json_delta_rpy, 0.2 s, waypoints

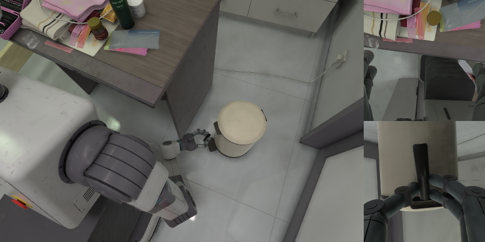R 456 -326 317, 68 -60 -42, 67 74 0, 10, tips 0 -14 145, 12 13 146, -12 13 146. L 500 191 1103, 0 0 -100, 0 -100 0, 126, tips 0 75 145, 12 -74 147, -12 -74 147. Camera 138 -417 1402, 30 22 -93, 39 -92 -9

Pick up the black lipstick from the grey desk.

{"right": {"position": {"x": 0.1, "y": 0.1, "z": -0.6}, "rotation": {"roll": 0.1, "pitch": 0.1, "yaw": 0.0}, "grip": 0.00, "thumb": {"thumb_x": 0.0, "thumb_y": 12.6, "thumb_z": -5.7}, "index": {"index_x": 0.0, "index_y": -11.2, "index_z": -3.9}, "middle": {"middle_x": 0.0, "middle_y": -8.9, "middle_z": -3.3}}, "left": {"rotation": {"roll": 0.0, "pitch": -0.1, "yaw": 0.0}}}
